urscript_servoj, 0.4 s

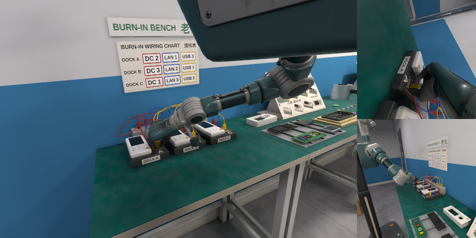R joints 18 50 -55 108 3 -30 -2, 506 -131 48, 61 -22 -76, 42 91 8, 4, tips 14 32 124, 16 58 126, 7 45 63, -10 43 56, -22 42 51. Torso joints 775. Base. Camera -6 211 345, 70 -64 -31, -69 -72 -7
servoj([0.3093, 0.8695, -0.9622, 1.8930, 0.0532, -0.5292, -0.0388])
rq_move(245)
set_thumb([0.014, 0.032, 0.124])
set_index([0.016, 0.058, 0.126])
set_middle([0.007, 0.045, 0.063])
set_ring([-0.010, 0.043, 0.056])
set_little([-0.022, 0.042, 0.051])
set_torso([0.775])
set_base([0.000, 0.000, 0.0000])

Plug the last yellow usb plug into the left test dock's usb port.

servoj([0.3184, 0.8761, -0.9676, 1.9057, 0.0695, -0.5499, -0.0415])
rq_move(255)
set_thumb([0.015, 0.032, 0.124])
set_middle([0.007, 0.045, 0.062])
set_little([-0.022, 0.042, 0.050])
set_base([0.000, 0.000, -0.0002])
